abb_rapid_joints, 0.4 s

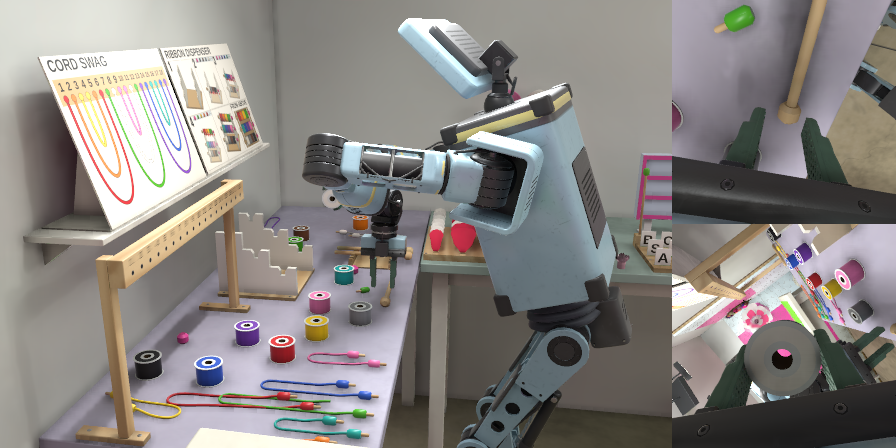R joints 89 34 -74 82 -35 52 33, 537 -13 233, -10 97 -22, -34 -24 -91, 57. L joints 121 26 -124 128 -97 68 24, 324 133 61, -3 12 -99, -97 -25 0, 37. Torso joints 458. Base. Camera -260 1578 685, 42 -86 -29, -90 -44 -2
T_ROB_R: MoveAbsJ [89.3,34.1,-74.0,82.3,-34.9,51.8,33.2], vmax, fine, tool0;
T_ROB_R: g_MoveTo 56.7;
T_ROB_L: MoveAbsJ [121.3,25.9,-123.7,127.7,-96.8,67.8,24.5], vmax, fine, tool0;
T_ROB_L: g_MoveTo 36.5;
Set_torso [458.0];
Set_base [0.0,0.0,0.0];

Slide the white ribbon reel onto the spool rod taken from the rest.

T_ROB_R: MoveAbsJ [89.4,34.1,-74.0,82.4,-34.9,51.7,33.3], vmax, fine, tool0;
T_ROB_R: g_MoveTo 47.2;
T_ROB_L: MoveAbsJ [121.8,26.5,-124.0,128.4,-96.5,68.2,24.4], vmax, fine, tool0;
Set_base [0.1,0.0,0.0];
